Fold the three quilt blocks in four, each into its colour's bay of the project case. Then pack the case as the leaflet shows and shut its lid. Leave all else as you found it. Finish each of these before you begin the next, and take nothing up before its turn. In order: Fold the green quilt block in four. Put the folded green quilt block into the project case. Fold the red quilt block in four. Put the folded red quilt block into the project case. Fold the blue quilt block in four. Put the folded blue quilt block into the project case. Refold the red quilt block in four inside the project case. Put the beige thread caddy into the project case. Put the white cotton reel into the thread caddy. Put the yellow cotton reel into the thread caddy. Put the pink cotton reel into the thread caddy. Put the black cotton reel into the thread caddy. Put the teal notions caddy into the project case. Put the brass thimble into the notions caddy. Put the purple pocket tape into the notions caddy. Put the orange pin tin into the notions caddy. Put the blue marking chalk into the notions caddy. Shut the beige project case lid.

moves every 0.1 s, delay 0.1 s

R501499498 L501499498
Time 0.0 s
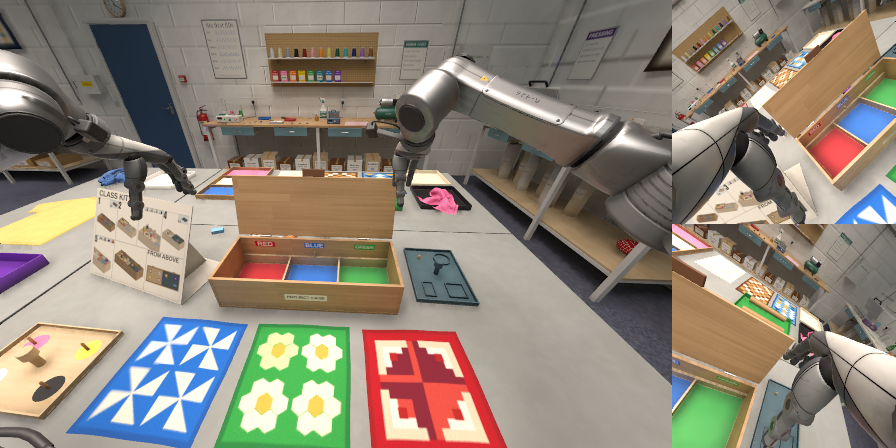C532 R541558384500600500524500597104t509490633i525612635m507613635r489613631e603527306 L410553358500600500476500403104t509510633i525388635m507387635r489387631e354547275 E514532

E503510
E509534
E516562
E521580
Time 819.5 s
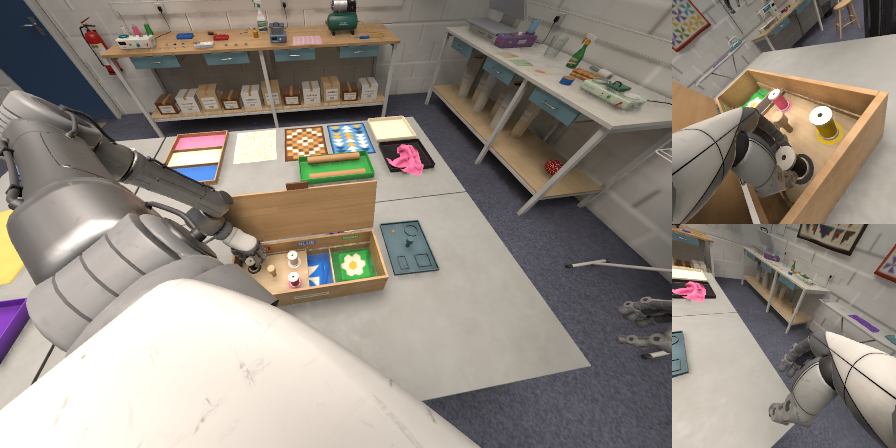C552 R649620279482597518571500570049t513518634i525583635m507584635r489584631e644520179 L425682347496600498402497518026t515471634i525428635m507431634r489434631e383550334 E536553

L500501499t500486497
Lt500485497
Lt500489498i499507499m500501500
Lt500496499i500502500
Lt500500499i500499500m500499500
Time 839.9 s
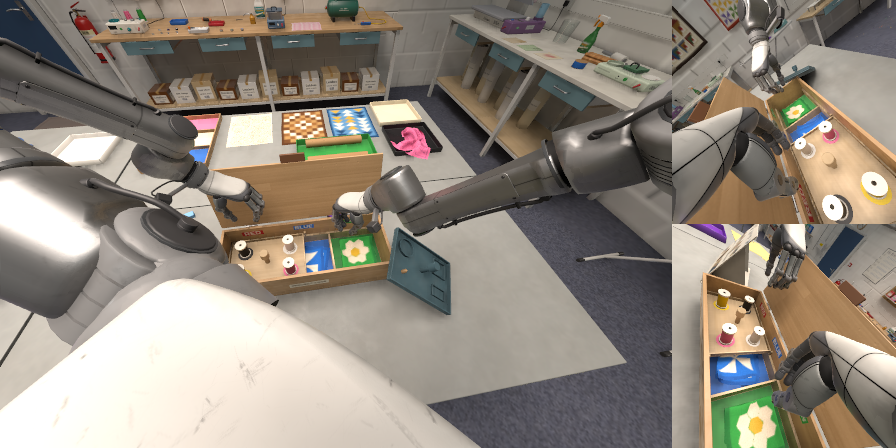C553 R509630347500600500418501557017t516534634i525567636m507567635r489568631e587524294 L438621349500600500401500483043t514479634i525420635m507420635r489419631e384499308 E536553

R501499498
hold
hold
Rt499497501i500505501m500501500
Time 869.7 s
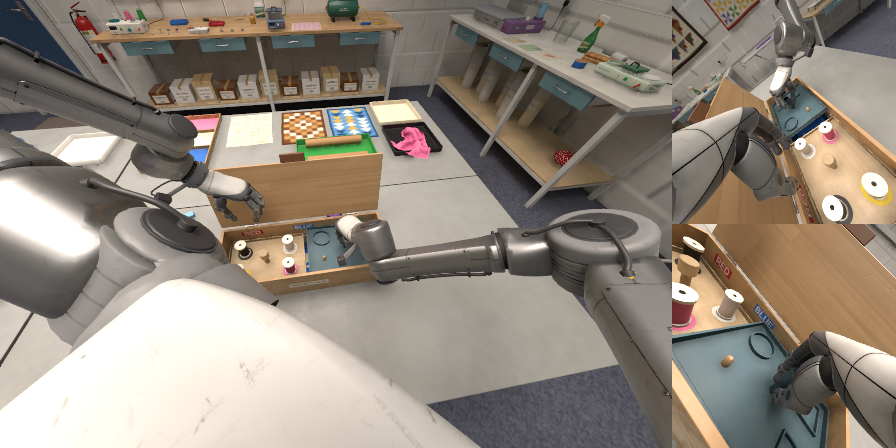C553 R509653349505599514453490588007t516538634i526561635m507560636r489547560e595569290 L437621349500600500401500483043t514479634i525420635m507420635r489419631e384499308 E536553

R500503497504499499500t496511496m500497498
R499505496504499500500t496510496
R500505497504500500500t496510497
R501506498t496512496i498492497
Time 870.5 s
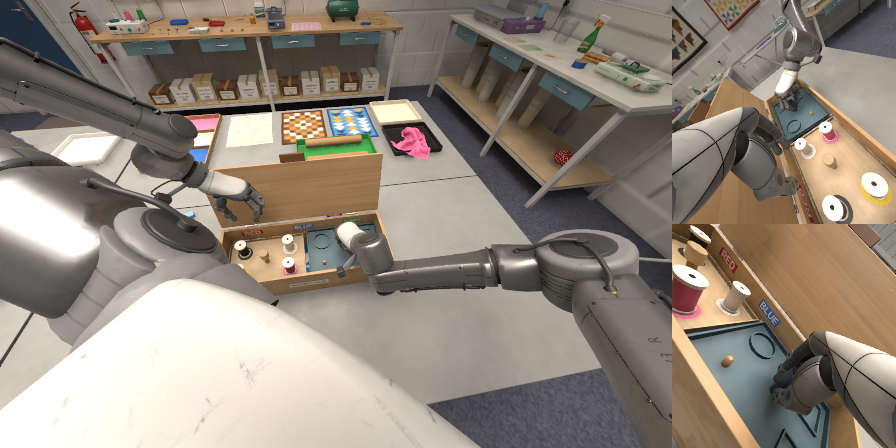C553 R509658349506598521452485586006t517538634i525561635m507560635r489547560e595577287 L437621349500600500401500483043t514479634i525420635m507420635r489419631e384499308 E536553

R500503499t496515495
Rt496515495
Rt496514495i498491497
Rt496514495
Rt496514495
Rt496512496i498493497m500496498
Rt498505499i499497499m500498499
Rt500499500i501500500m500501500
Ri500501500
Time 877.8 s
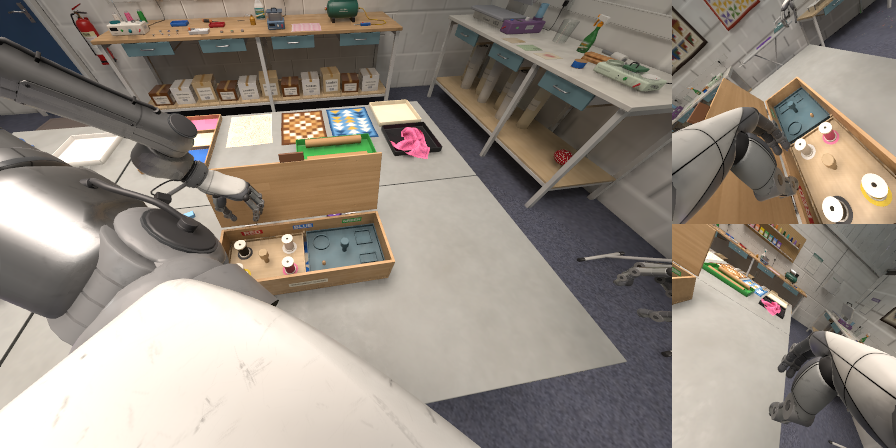C552 R663617288497599516498484599046t513520634i525582635m507582635r489543571e647535180 L437621350500600500401500483043t514479634i525420635m507420635r489419631e383499309 E536553

R525496446490504499500e490488478
R517496460492504499500e492491484
R510498475495503499500
R504499489
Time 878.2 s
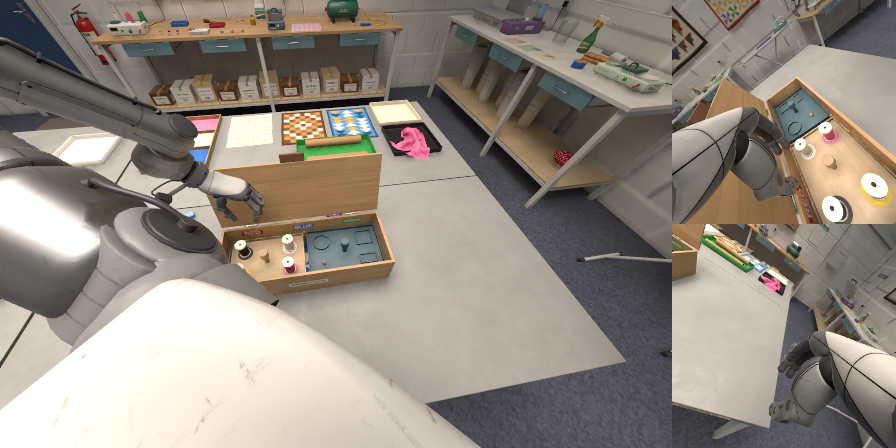C552 R675616264500600502505498600046t513520634i525582635m507582635r489543571e642530168 L437621350500600500401500483043t514479634i525420635m507420635r489419631e383500309 E536553

hold
R499499500
hold
hold
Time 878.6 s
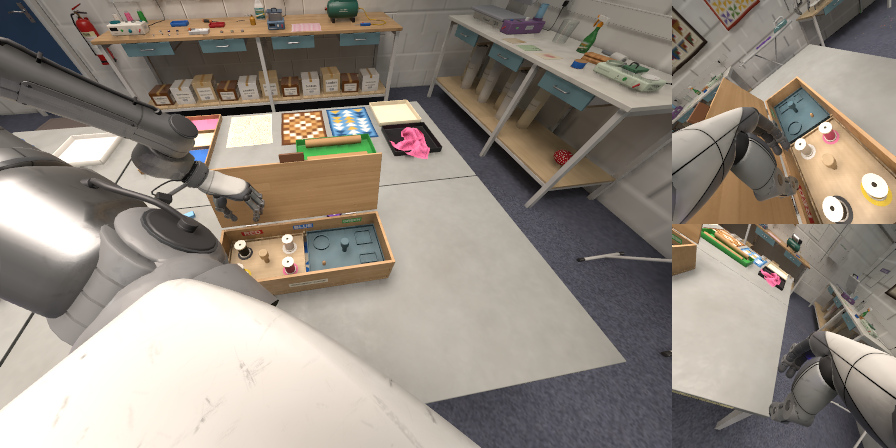C552 R676616261500600500506500600046t513520634i525582635m507582635r489543571e641529167 L437621350500600500401500483043t514479634i525420635m507420635r489419631e383499309 E536553

hold
hold
R498499501
hold
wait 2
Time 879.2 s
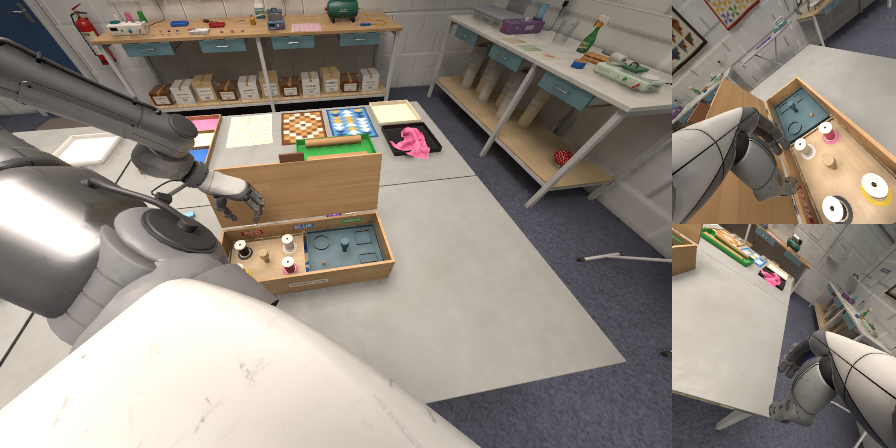C552 R676616262500600500506500600046t513520634i525582635m507582635r489543571e641529167 L437621350500600500401500483043t514479634i525420635m507420635r489419631e383499309 E536553

hold
B500498504
B500495510
B500492518
B500489525
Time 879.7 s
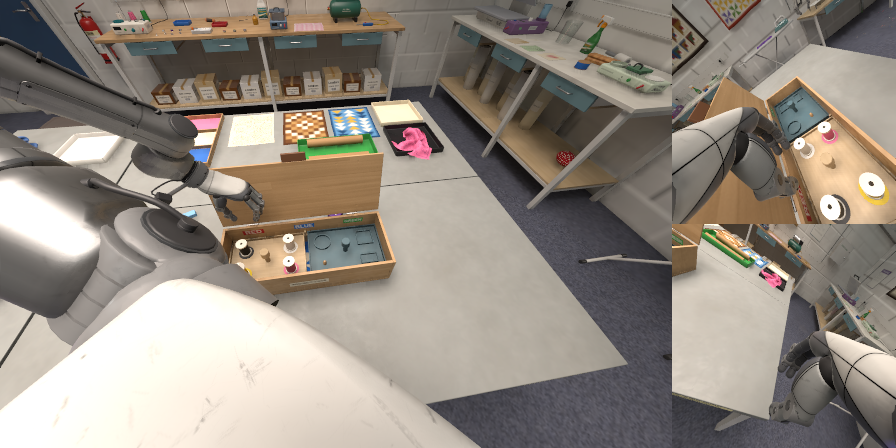C552 R676616262501600500506500600046t513520634i525582635m507582635r489543571e642529167 L437621350500600500401500483043t514479634i525420635m507420635r489419631e383499309 E536553

B500485532
B500482538
B501479545
B501476551
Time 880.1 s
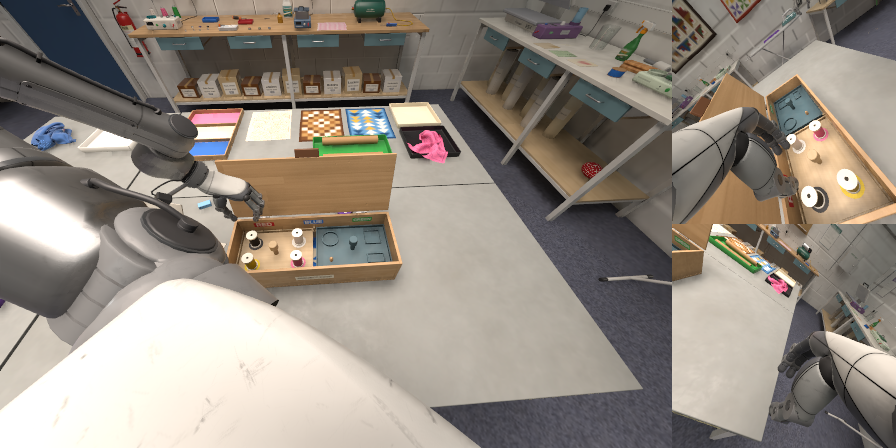C552 R676616262500600500506500600046t513520634i525582635m507582635r489543571e641529167 L437621350500600500401500483043t514479634i525420635m507420635r489419631e383499309 E536553

B501474557
B501472561
B501469566
B501467571
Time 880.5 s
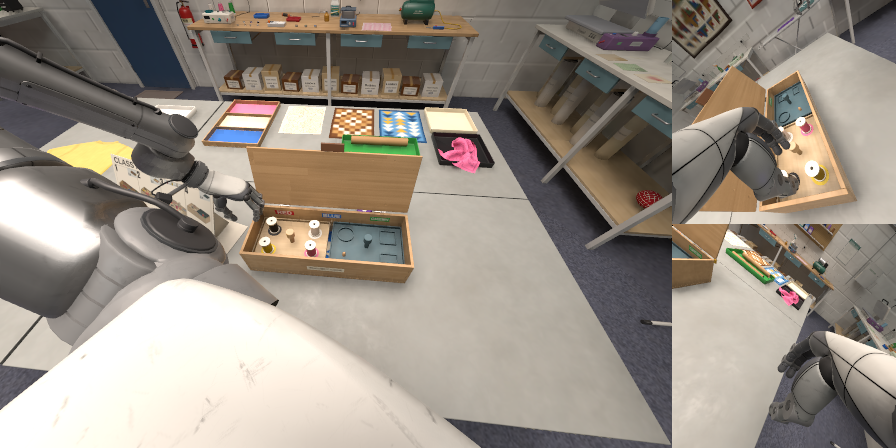C552 R676616262500600500506500600046t513520634i525582635m507582635r489543571e641529167 L437621350500600500401500483043t514479634i525420635m507420635r489419631e383499309 E536553

B502466575
B502464578
B502463581
B502462582
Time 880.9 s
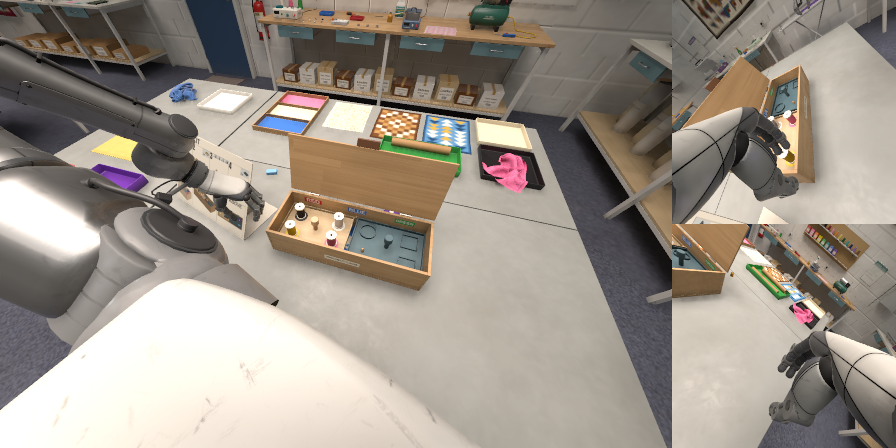C552 R676616262500600500506500600046t513520634i525582635m507582635r489543571e642529168 L437621350500600500401500483043t514479634i525420635m507420635r489419631e383500309 E536553

B503461584
B503460585
B502461585
B502461585
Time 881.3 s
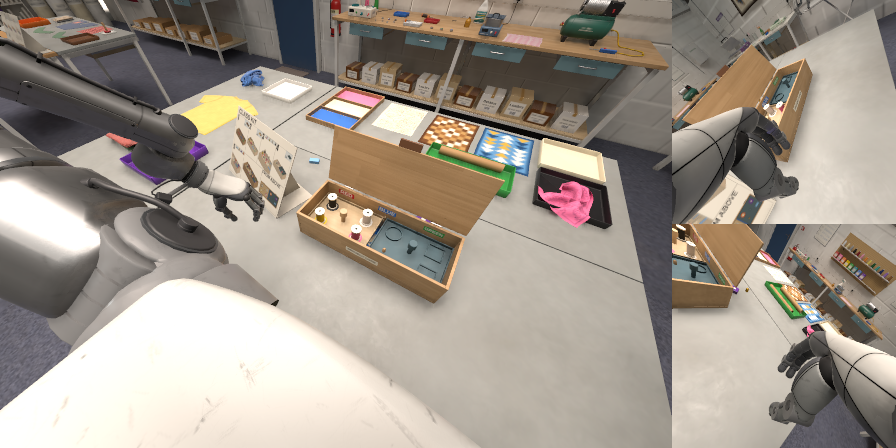C552 R676616262500600500506500600046t513520634i525582635m507582635r489543571e641529168 L437621350500600500401500483043t514479634i525420635m507420635r489419631e383500309 E536553

B502462583
B502462582
B502463580
B502464577
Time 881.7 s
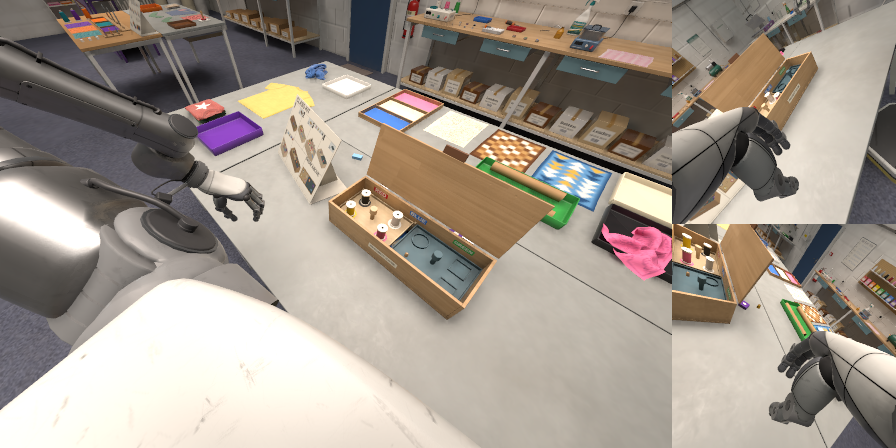C552 R676616262500600500506500600046t513520634i525582635m507582635r489543571e641529168 L437621350500600500401500483043t514479634i525420635m507420635r489419631e383500309 E536553

B502466574
B502468570
B502470566
B501472561
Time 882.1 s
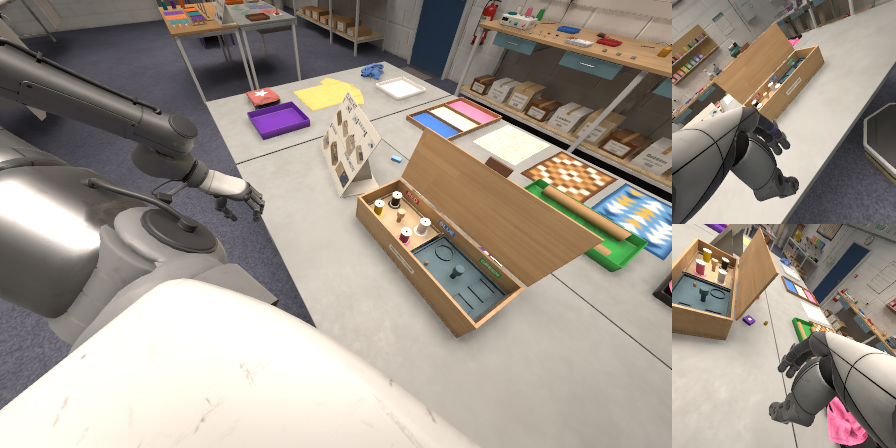C552 R676616262500600500506500600046t513520634i525582635m507582635r489543571e641529168 L437621350500600500401500483043t514479634i525420635m507420635r489419631e383500309 E536553

B501474556
R498499499500500500500 B501477549
B500480543
B500483537
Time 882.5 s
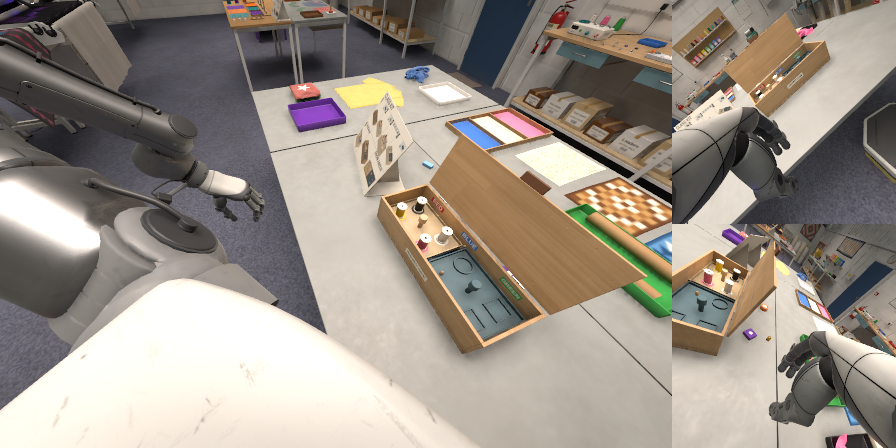C552 R676616262500600500506500600046t513520634i525582635m507582635r489543571e641529168 L437621350500600500401500483043t514479634i525420635m507420635r489419631e383500309 E536553

B500486530
B500489523
B500493516
B500496509
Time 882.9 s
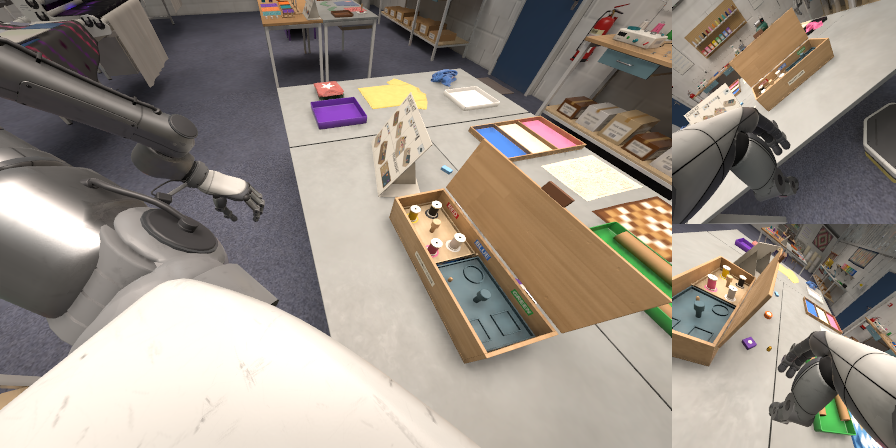C552 R675616262500600500506500600046t513520634i525582635m507582635r489543571e641529168 L437621350500600500401500483043t514479634i525420635m507420635r489419631e383500309 E536553

hold
hold
hold
hold
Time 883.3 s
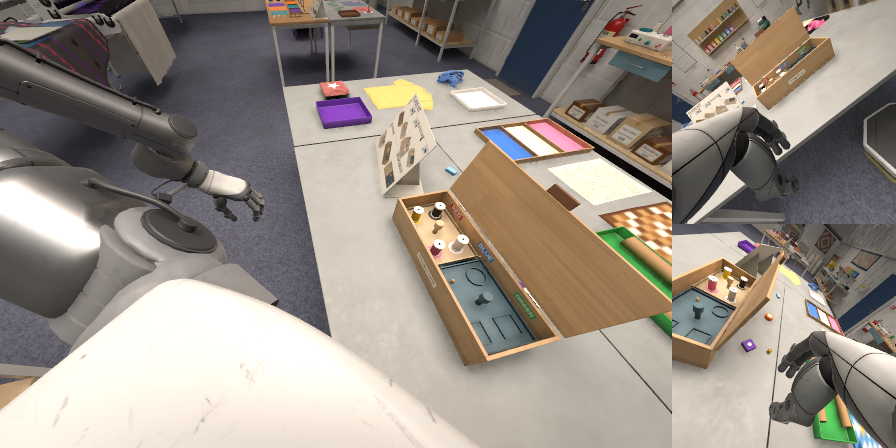C552 R676616262500600500506500600046t513520634i525582635m507582635r489543571e641529167 L437621350500600500401500483043t514479634i525420635m507420635r489419631e383499309 E536553

hold
E493500
E472499
E440497
E407495
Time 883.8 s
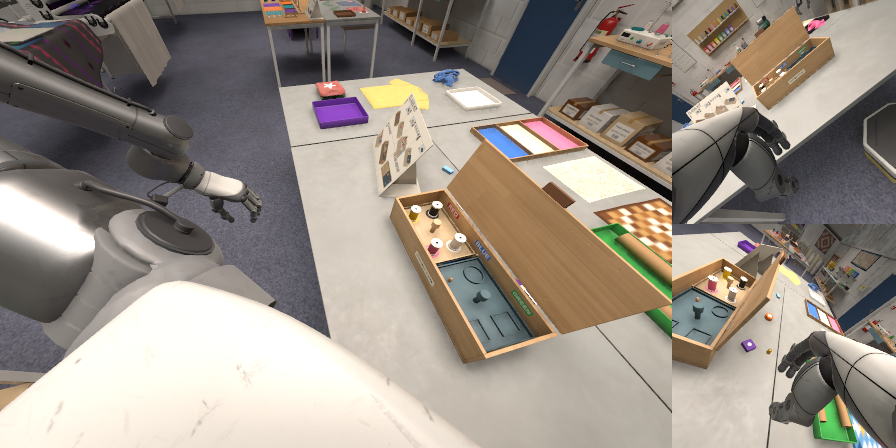C552 R674616267500600500503500600046t513520634i525582635m507582635r489543571e643529172 L433621348500600500402500480043t514479634i525420635m507420635r489419631e381499305 E534553

E382494
E373494
E380494
E404495
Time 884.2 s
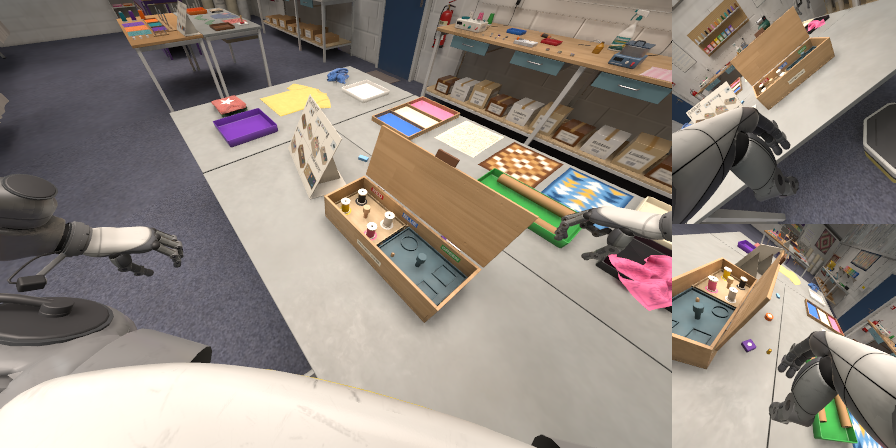C551 R643616338500600500460500591046t513520634i525582635m507582635r489543571e655529238 L390621307500600500420500440043t514479634i525420635m507420635r489419631e361500246 E508551

E439497
hold
hold
hold
